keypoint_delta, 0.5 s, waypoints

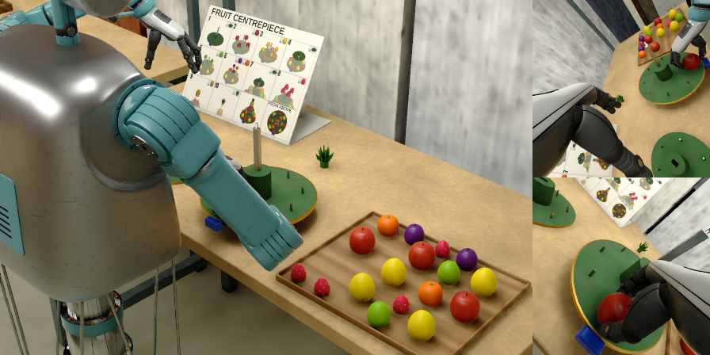R -108 956 1530, 0 100 0, 59 0 80, 46, tips 16 15 124, 20 75 125, 4 76 125. L -239 755 1812, 0 100 0, -98 0 19, 96, tips 15 12 123, 21 -106 124, 4 -106 125. Base. Camera 1897, -1 51 86, 100 2 0

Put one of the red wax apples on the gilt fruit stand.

R500497500509499512492500488t501528493i500483496m501490497 L500500500 B500500500
